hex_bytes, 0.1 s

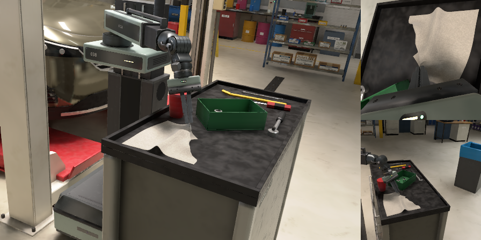R 70 427 1098, 21 89 -40, -97 23 0, 2. Camera 1414, 3 36 93, 100 -9 0

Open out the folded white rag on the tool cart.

8037FE7F58028197FEB52
